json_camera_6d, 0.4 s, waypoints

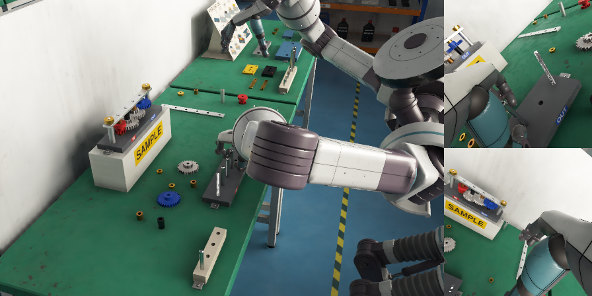R 76 -327 1428, 0 84 55, -93 -20 30, 119, tips 21 -13 152, 30 130 154, 6 130 155. L 25 49 1451, -11 77 63, 66 53 -53, 23, tips 24 -26 134, 25 -85 135, 9 -55 89. Base. Camera 877, 0 -84 -55
{"right": {"position": [0.076, -0.327, 1.428], "rotation": [-0.356, 0.510, -0.783, -0.934, -0.196, 0.298], "gripper": 0.119, "thumb": [0.021, -0.013, 0.152], "index": [0.030, 0.130, 0.154], "middle": [0.006, 0.130, 0.155]}, "left": {"position": [0.025, 0.049, 1.451], "rotation": [0.743, -0.355, 0.567, 0.660, 0.530, -0.532], "gripper": 0.023, "thumb": [0.024, -0.026, 0.134], "index": [0.025, -0.085, 0.135], "middle": [0.009, -0.055, 0.089]}, "base": [0.000, 0.000, 0.000]}

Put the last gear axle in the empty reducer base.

{"right": {"position": [0.076, -0.327, 1.428], "rotation": [-0.356, 0.511, -0.783, -0.935, -0.195, 0.298], "gripper": 0.119, "thumb": [0.021, -0.013, 0.152], "index": [0.030, 0.130, 0.154], "middle": [0.006, 0.130, 0.155]}, "left": {"position": [0.025, 0.045, 1.449], "rotation": [0.743, -0.355, 0.567, 0.660, 0.531, -0.532], "gripper": 0.021, "thumb": [0.024, -0.028, 0.133], "index": [0.025, -0.087, 0.135], "middle": [0.009, -0.055, 0.092]}, "base": [0.000, 0.000, 0.000]}
